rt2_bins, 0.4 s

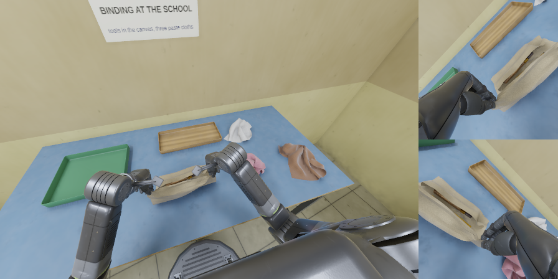R 367 -123 121, -11 0 -99, 98 14 -11, 0, tips 16 40 126, 23 53 126, 4 51 126, -13 47 121, -27 48 109. L 356 133 136, -11 0 -99, -99 13 11, 0, tips 15 -40 126, 23 -50 126, 3 -49 126, -13 -47 122, -28 -49 109. Base. Camera 69 -22 663, 66 -19 -73, -27 -96 0

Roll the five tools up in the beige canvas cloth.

0 183 128 132 128 154 133 255 128 128 128 128 128 128 128 128 128 128 128 128 128 128 128 188 128 131 126 154 122 255 128 128 128 128 128 128 128 128 128 128 128 128 128 128 128 128 128 128
